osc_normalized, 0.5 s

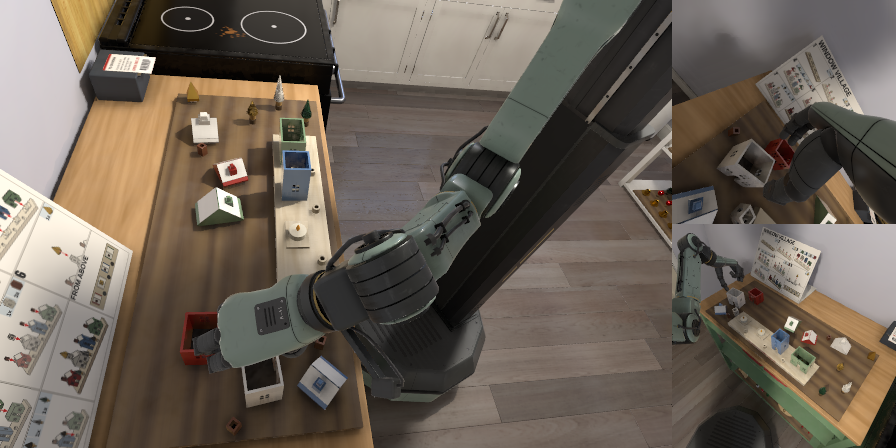R 689 137 153, -8 -26 -96, 97 -26 -1, 76, tips 20 8 149, 31 104 150, 9 103 150, -13 49 79. Base. Camera 765 324 695, -41 -47 -78, -86 49 15

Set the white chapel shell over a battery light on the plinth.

[0.014, 0.045, -0.366, 0.006, -0.005, 0.009, -0.33, 0.000, 0.000, 0.000, 0.000, 0.000, 0.000, 0.000, 0.000, 0.000, 0.000, 0.000, 0.000, 0.000, 0.000, 0.000]
